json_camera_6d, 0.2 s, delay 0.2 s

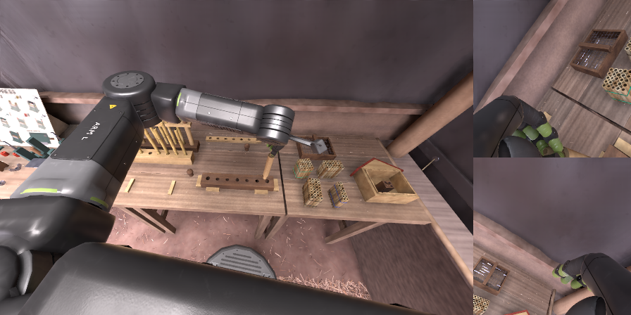R 460 -190 194, 0 61 79, 17 -78 60, 96, tips 15 -12 123, 21 106 124, 4 106 125, -13 107 122, -28 104 102. L 127 -17 541, -7 59 80, -45 70 -55, 0, tips 16 -43 124, 21 -55 122, 3 -61 123, -12 -71 122, -27 -73 109. Base. Head 10 52. Camera 667, 0 -61 -79
{"right": {"position": [0.460, -0.190, 0.194], "rotation": [-0.985, -0.137, 0.108, 0.175, -0.781, 0.600], "gripper": 0.096, "thumb": [0.015, -0.012, 0.123], "index": [0.021, 0.106, 0.124], "middle": [0.004, 0.106, 0.125], "ring": [-0.013, 0.107, 0.122], "little": [-0.028, 0.104, 0.102]}, "left": {"position": [0.127, -0.017, 0.541], "rotation": [0.890, 0.399, -0.220, -0.451, 0.700, -0.554], "gripper": 0.000, "thumb": [0.016, -0.043, 0.124], "index": [0.021, -0.055, 0.122], "middle": [0.003, -0.061, 0.123], "ring": [-0.012, -0.071, 0.122], "little": [-0.027, -0.073, 0.109]}, "base": [0.000, 0.000, 0.000], "head": [0.175, 0.908]}

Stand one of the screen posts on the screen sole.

{"right": {"position": [0.459, -0.191, 0.193], "rotation": [-0.985, -0.137, 0.108, 0.175, -0.781, 0.600], "gripper": 0.096, "thumb": [0.015, -0.012, 0.123], "index": [0.021, 0.106, 0.124], "middle": [0.004, 0.106, 0.125], "ring": [-0.013, 0.107, 0.122], "little": [-0.028, 0.104, 0.102]}, "left": {"position": [0.139, -0.008, 0.550], "rotation": [0.894, 0.391, -0.218, -0.444, 0.710, -0.547], "gripper": 0.000, "thumb": [0.015, -0.058, 0.118], "index": [0.020, -0.049, 0.120], "middle": [0.005, -0.052, 0.119], "ring": [-0.012, -0.071, 0.122], "little": [-0.027, -0.073, 0.109]}, "base": [0.000, 0.000, 0.000], "head": [0.175, 0.907]}
